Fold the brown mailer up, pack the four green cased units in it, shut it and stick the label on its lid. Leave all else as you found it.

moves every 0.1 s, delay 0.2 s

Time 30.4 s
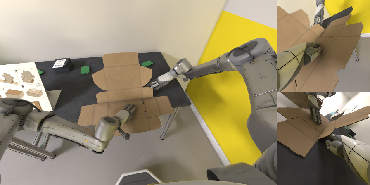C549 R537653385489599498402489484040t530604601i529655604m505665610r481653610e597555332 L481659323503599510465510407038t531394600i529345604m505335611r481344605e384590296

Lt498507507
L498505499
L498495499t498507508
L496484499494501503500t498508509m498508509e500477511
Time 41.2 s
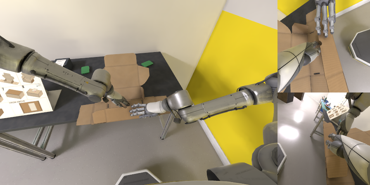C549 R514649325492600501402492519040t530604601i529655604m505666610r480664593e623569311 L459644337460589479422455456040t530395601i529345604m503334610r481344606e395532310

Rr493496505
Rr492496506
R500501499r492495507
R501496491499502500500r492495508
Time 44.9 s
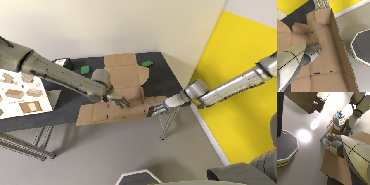C549 R541652336491600498402491485039t530604601i529655604m507664612r481656606e617537317 L459643337460589479423455455040t530395601i529345604m505334611r481344606e394532310

R478506508m498502497
R477508504m498502497r501500500
R477507501m499500499r500501499 Lm505509508
R477506496i500500501m501500500
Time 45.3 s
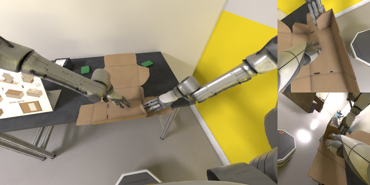C549 R533653342491600498402491485040t530604601i529655604m504666611r480657605e611539322 L459643337460589479423455455040t530395601i529345604m505334610r481344606e394532310

R478505491i500501500r500500499 Lm505510509
R482504488r500499501
R486504489i501501499 Lm505511511
R492502492i501501499 Lm505512511
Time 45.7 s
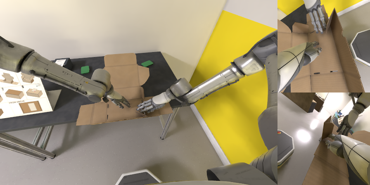C549 R524656341491600498402491485040t530604601i528655605m504666609r481658604e607544326 L459643337460589479423455456040t530395601i529345604m505334609r481344606e395532310

R496500496
Lm505512512
Lm505510511
Ri501500499
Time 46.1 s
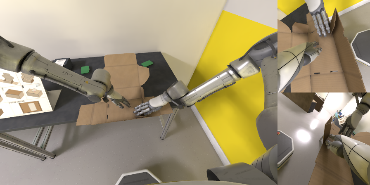C549 R520657338491600498402491485040t530604601i528656604m505666610r481657605e606547326 L459643337460589479423455456040t530395601i529345604m505334609r481344606e395532310

Ri501500499 Lm505512512
R501499501i501499500 Lm505511511
R504498503i501501498
R513496508i501501497 Lm505512511
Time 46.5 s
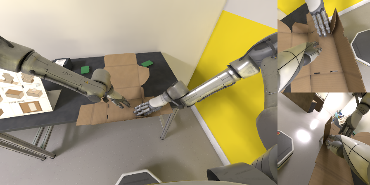C549 R520657338491600498402491485040t530604601i528654606m505666610r481657605e606547326 L459643337460589479423455455040t530395601i529345604m505334610r481344606e395532310

R522493512i502502496
R528490508i502503495
R530489501i501504493 Lm505512512
R531489496i500503494
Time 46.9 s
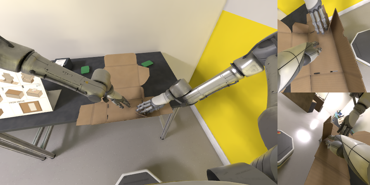C549 R526655341491600498402490485039t530604601i529653608m505666610r481657605e608544325 L459643337460589479423455456040t530395601i529345604m505334610r481344606e395532310

R532490495i499501498
R534491499e517491484
R535493503i500500499e517495484
R525496503i500501499e511499490 Lm504512512
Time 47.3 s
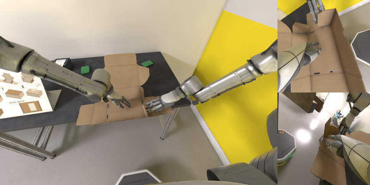C549 R539651341490600499402490485039t530604601i529653607m505666610r481657605e615537318 L459643337460589479423455455040t530395601i529345604m505334610r481344606e395532310

Ri500501499
hold
Ri500502498
hold
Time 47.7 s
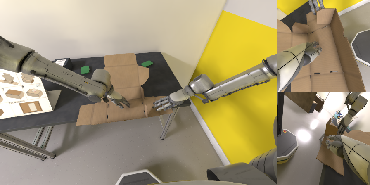C549 R549650342490600499402490485038t530604601i528652609m505666610r481657605e620536313 L459644337460589479423455455040t530395601i529345604m505335611r481344606e394532310

Ri500503496
R510499499500500501500i500501498
R532500498500500504500i500501498e523512478 Lm505511511
R550502497499500507500e535522465
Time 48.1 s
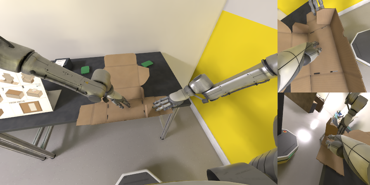C549 R549650342491600498402491485039t530604601i529654606m505666610r481657605e620536313 L459644337460589479422455456040t530395601i529345604m505335610r481344606e394532310

R558504496498501508500e532524465
R557508498498501508500e522523474
R551516501499500507500e512523486
R539524503499500505500
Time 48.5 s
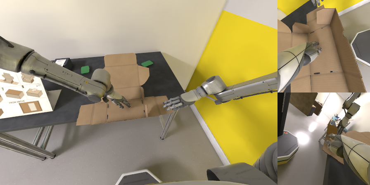C549 R566650341482598497403482485040t530604601i529655605m505666610r481657605e632542301 L459643337460589479423455456040t530395601i529345604m505335611r481344606e394532310

R522530503
R507533501500500501500
R496532499
R488528497
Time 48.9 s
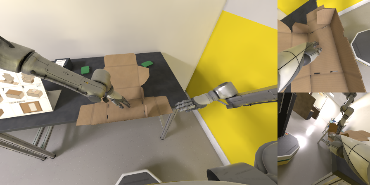C549 R583659342474597496405474486040t530604601i529655604m505666610r481657605e635552298 L458644337460589479423455456040t530395601i529345604m505335611r481344606e394532310

R481521497
R476514496 Lm504510510
R474508495
R474498495
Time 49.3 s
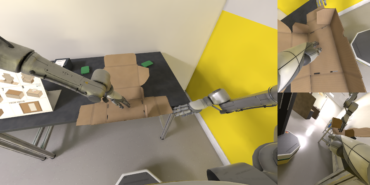C549 R579672342474596496405473486040t530604601i529655604m505666610r481657605e632562302 L458644337460589479422455456040t530395601i529345604m505335611r481344606e394532310

R479483496e499487503
R486471497500500499500
R492465498500500498500
R496462499500500498500
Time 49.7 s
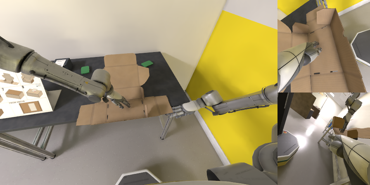C549 R569671340474597496405474486040t530604601i529655604m505666610r481657605e631561303 L459643337460589479422455456040t530395601i529345604m505335611r481344606e394532310

R498461499500500498500
R496462499500500498500
R492464499500500497500
R486466498
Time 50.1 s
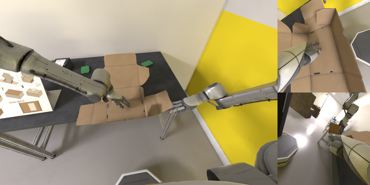C549 R567655340477597497404477486040t530604601i529655604m505665610r481657605e633549300 L459643337460589479422455456040t530395601i529345604m505335610r481344606e394532310

R481466497500500498500 Lm504510509
R478469496500500498500
R475472496500500498500
R471475495500499498500 Lm504510510
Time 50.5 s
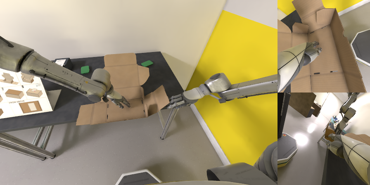C549 R562641339481598497403481486039t530604601i529655604m505664611r481657605e634539297 L459643337460589479422455456040t530395601i529345604m505335610r481344606e394532310

R468478495500499498500m499502497 Lm504511511
R466481495500500498500 Lm504510511
R465485494500500498500m500503497 Lm504511511
R464489493500500497500m500501499
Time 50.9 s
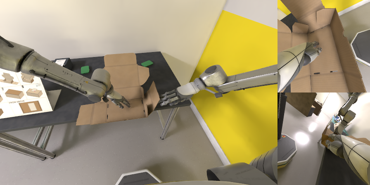C549 R551631338485599498402485485039t530604601i529655604m505664611r481657605e631532299 L459643337460589479423455456040t530395601i529345604m505334610r481344606e394532310

R463492493501500497500m500501499
R464494494501500497500m500501499
R467499494501500496500 Lm503510510
R475502496501500497500
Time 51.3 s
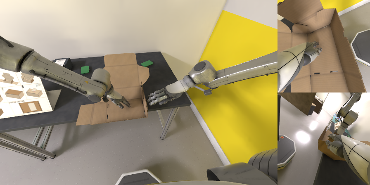C549 R534626335491600499401491486040t530604601i529655604m504665610r481657605e622527309 L459643337460589479422455456040t530395601i529345604m505335610r481344606e394532310

R486501497
R497499499
R505497500
R514496501500500501500m500501499
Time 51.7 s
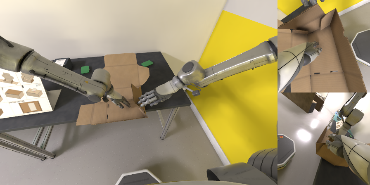C549 R527626334494600499401494486040t530604601i529655604m505666610r481657605e616525314 L459643337460589479422455456040t530395601i529345604m505335610r481344606e395532310

R528494503499500503500
R540496505499500505500m501501499e533517470
R547503506499500506500m501500500e535522467
R550510507499500506500
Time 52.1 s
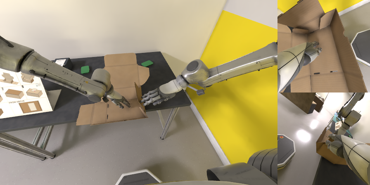C549 R533625335492600499401492486040t530604601i529655604m504667609r481657605e622526309 L459643337460589479422455456040t530395601i529345604m505334610r481344606e395532310

R549515507499500507500m500499500
R547518507499500508500m500499501 L497505497
R546521507498500508500 L498500498496501505500
R541514506499500506500 L497492499496502504500m504510510
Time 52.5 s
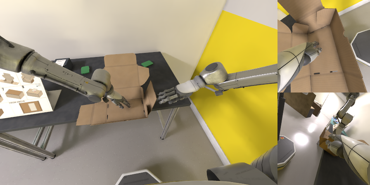C549 R553628338482598498403481486040t530604601i529655604m505666609r481657605e634535296 L459643337460589479423455456040t530395601i529345604m504335610r481344606e394532310

R530498503 L493481498498504502500m503508509e504481497
R513479500500500497500 L484473494500505499500m501506506
R493463497501500492500 L470472487502506495500m498494495
R475457495502500489500 L457477482504507491500m497494494
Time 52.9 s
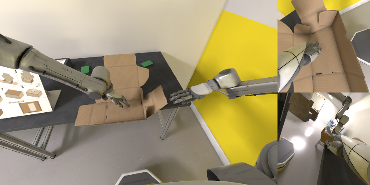C549 R569633340472596496405472486040t530604601i529655604m505666610r481657605e638539289 L457639336458588478422453459035t530395601i529345604m508343619r481344606e394528308

R461462494502501487500e490476508 L449482480504508488500m497494494
R452472496501501487500e482477522 L447488480504508487500m498497496
R447481500501503487500 L447495481504508487500m499496495
R445490502500505486500 L448504482504508487500
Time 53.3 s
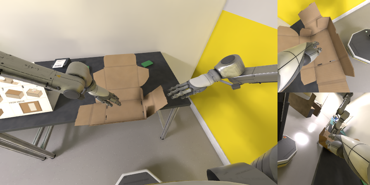C549 R562618339486599499402486486040t530604601i529655604m505666610r481657605e638530288 L442630331468594487413465465038t530395601i529345604m505338615r481344606e375521293

R443495504500507486500e455477549 L448512483503508487500
R442500505501508486500e443476552 L448519482503507487500
R443506505501508485500e434478551 L451522479503507487500
R446512503501507485500e425479547 L457523473502506488500
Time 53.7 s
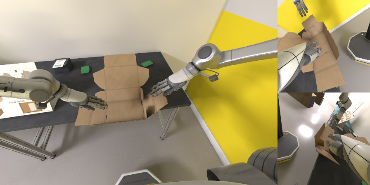C549 R540613340507600499401507492040t530604601i529655604m505666610r481657605e624520304 L422631324486599497404485475040t530395601i529345604m504334610r481344606e358524270

R449518501500506486500e416482542 L465525465501504490500
R452525500500505487500 L475522463501503493500
R456533498500505487500 L484517470501502495500
R461538498500505488500 L491510481
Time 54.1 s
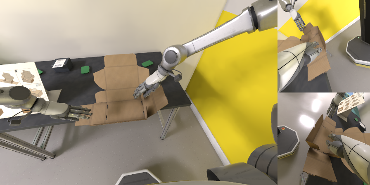C549 R519618342529596498404529503040t530604601i529655604m505666610r481657605e593510324 L405641313504600501401504483040t530395601i529345604m504334610r481344606e349534252

R466538498500504490500 L497504492
R475535497500503492500
R488529498
R500523499
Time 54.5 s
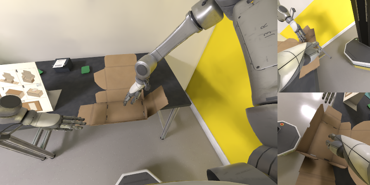C549 R503633342546588495412547509040t530604601i529655604m505666610r481657605e557512333 L400646305508600502401509485040t530395601i529345604m504334610r481344606e347537245

R508519499
R509513499
R507509499m499498502
R504507500499500497500m499497504
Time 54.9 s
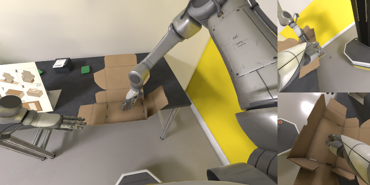C549 R500643342548587495413549510041t530604601i529655604m506668608r481657605e549518335 L400646304508600502401508485040t530395601i529345604m504334610r481344606e347537245

Rm499496505
Rm498495506
Rm498494507
R503504499m498493508
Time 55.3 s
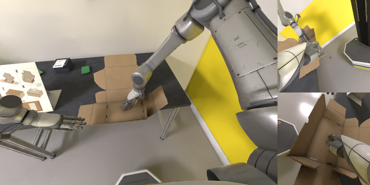C549 R501644342545589495412546510042t530604601i529655604m506669606r481657605e551519336 L400646305508600502401508485040t530395601i529345604m504334610r481344606e347537246

Rm497493508
R503504499 L501499500
Rm497493508
Rm497493509
Rm497492509
Rm497491510 L502501498500501500500
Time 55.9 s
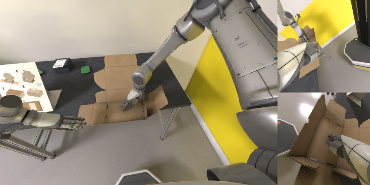C549 R500644342545589496411545510041t530604601i529655604m505668607r481657605e551519336 L400646305508600502401508485040t530395601i529345604m504334610r481344606e347537246

Rm497490510 L504511486
L509522474500502500500
Rm497490511 L521524476e501510510
L533520489e504509523
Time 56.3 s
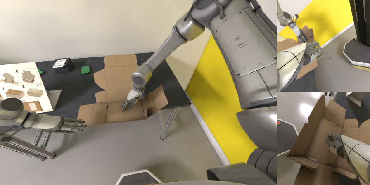C549 R500644342545589496411545510041t530604601i529655604m505668608r481657605e551519336 L401649301508600502401508486040t530395601i529345604m504334610r481344606e347538246

L532513504e506509528
Rm498489511 L523506514e507506527
Rm498489512 L512498519
Rm497488512 L504493521
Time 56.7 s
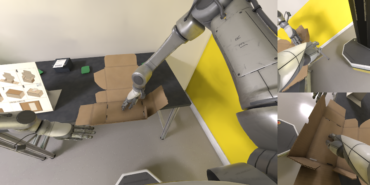C549 R500644342545589496411545510041t530604601i529655604m505668608r481657605e551519336 L413657300508600501401508487040t530395601i529345604m504334610r481344606e348542256

Rm497488512 L503490522
Rm497488512 L506489522r499499499
Rm498488512 L509489523
Rm498488512 L511490523
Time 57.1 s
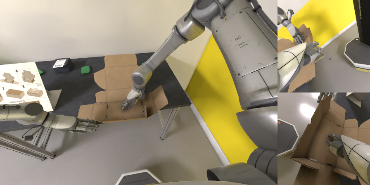C549 R500644342545589496411545510040t530604601i529655604m504667609r481657605e552519336 L415654309508600501401508488040t530395601i529345604m504334610r482345607e350542260

Rm498488513 L511492523e507501517
L510494523r497498498e508501518
Rm498487513 L513498521r499499499e509504520
Rm498488512 L517503517e509506520
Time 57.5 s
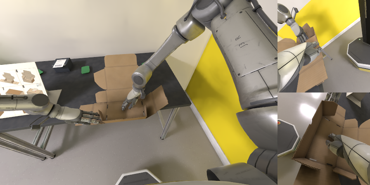C549 R500644342545589496411545510040t530604601i529655604m505667609r481657605e551519336 L418651317508600501401508488039t530395601i529345604m506336611r481343605e352542265

Rm498487513 L519506515r501501501e511506522
L520508513e513507524
L523507508m499498498e513504522
Rm498488512 L524506502m500499499e513503521
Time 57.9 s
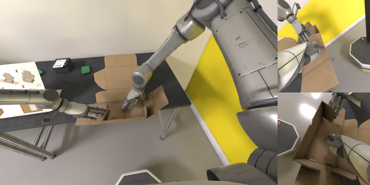C549 R500643342544590496411545510040t530604601i529655604m505666610r481657605e552518336 L425653325508600501401509487040t530395601i529345604m505335611r481343605e356543274

L524507496e513499519
L523507493i501499499m500501501e513498518
L516505494m500501501e509499512
L508502497i501499498e505500507
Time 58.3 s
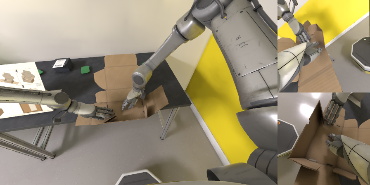C549 R500643342544590496411545510040t530604601i529655604m505666610r481657605e551518336 L434656325508600501401509487040t530395601i528345604m504334609r481344605e362544282

Li502499499e502501503
Rm498488511
Li501501501
Rm498488511 Li501500500
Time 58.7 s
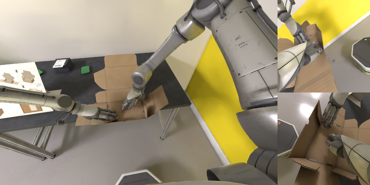C549 R500644342544589496411545510040t530604601i529655604m505666610r481657605e551519336 L437657324508600502401509487040t530395601i529343603m504335610r481344605e364543286

Li501500500
L500499500i501501500
Rm498487512 L491495503i501501500
L480491505
Rm498487513 L472489501i500502501e483505476
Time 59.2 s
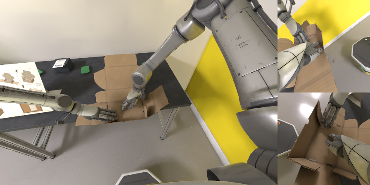C549 R500644342544589496411545510040t530604601i529655604m505666609r481657605e551519336 L437657324508600502401509487040t530395601i529344603m504335610r481344605e364543286

Rm498486514 L470489495e484502475
Rm498486514 L472488490e484497472
Rm498487513 L472488486i500501502e486496473
L469489489e488497475
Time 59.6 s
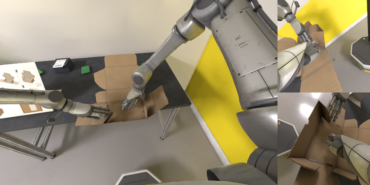C549 R500644342544589496411545510040t530604601i529655604m505665610r481657605e551519336 L426653325508600502401509487039t530395601i529346604m504335610r481344605e357544276

L465491496499500502500
L465489508498500508500i500498499
L468486520498500514500
L473484530497500519500
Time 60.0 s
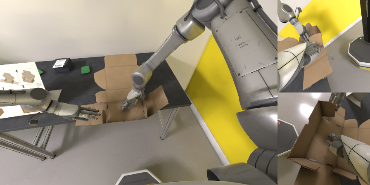C549 R500644342544589496411545510040t530604601i529655604m504666610r481657605e551519336 L412649321508600502401508487039t530395601i529347606m504335610r481344605e352542264

L477484536497500521500e519478531
L482487542498500519500e523484537
L487492545499500514500e523494537
L493498547499500509500e523507538
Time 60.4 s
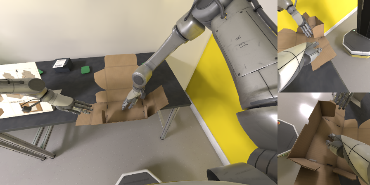C549 R500644342544589496411545510040t530604601i529655604m504666610r481657605e552519336 L399643331485599498402484488040t530395601i529345604m504335610r481343605e356534270

L499502550e524516539
L505506549e525520537
L511507545
L523508531
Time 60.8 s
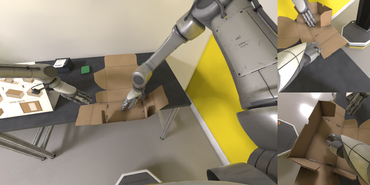C549 R500643342544590496411545510040t530604601i529655604m505666610r481657605e551519336 L394642351472596496405471488040t530395601i529345604m504335610r481343605e365535285

Rm498487512 L534508515
L530504497i500499499e511497510
Rm499490510 L521500485i501496496
L509499486i501498496
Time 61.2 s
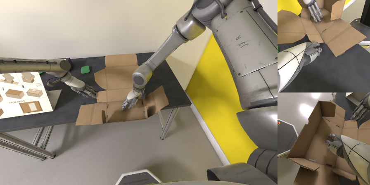C549 R500643342544590496411544510039t530604601i529655604m504664612r481657605e552518336 L401646364471596496405471488037t530395601i528350611m504335610r481343605e373542295

Rm500491509 L503499494i501499497
Rm500491508 L501500499500500500500
Li501497495
Rm500492507 Li501497494
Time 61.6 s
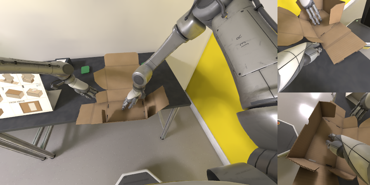C549 R500643342544590496411544511039t530604601i529655604m504664612r481657605e551518336 L406645360471596497405471488039t530395601i528347607m504335610r481343605e373538295

Li501496494
Rm500492508 L502499498i501496493
Rm500491509 L505495492i501496493
L508491484i501497493
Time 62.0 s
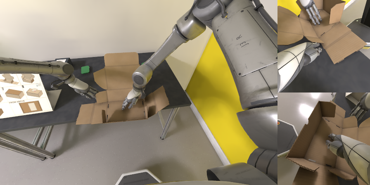C549 R500643342544590496411544511039t530604601i529655604m504664612r481657605e551518336 L406645360471596497405471488039t530395601i529347607m504335610r481343605e373538295

Rm500492508 L512488481i501496492
Rm500493508 L514487481i501498495
Rm500493507 L515488481i501499496e500485496
Rm500494507 L515490481i501498496e501484496
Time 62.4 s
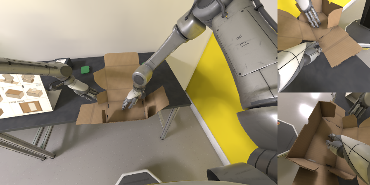C549 R500643342544590496411544511039t530604601i529655604m504664612r481657605e551518336 L409643355471596497405471488040t530395601i529345603m504335610r481343605e371534292

Rm500494506 L516493481i501498497
L516497482
Rm500494506 L518503486i501499500
Rm500495506 L520509489i500502504
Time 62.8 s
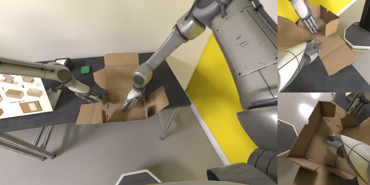C549 R500643342544590496411544511039t530604601i529655604m504664612r481657605e551518336 L415639347471596497405471488041t530395601i529343599m504335610r481343605e371528290

Rm500495505 L522511493i499502505m501498498
L523511497i499502504
Rm500494506 L523509502i499502504m501498498e516505517
Rm500495505 L522509506e518505518
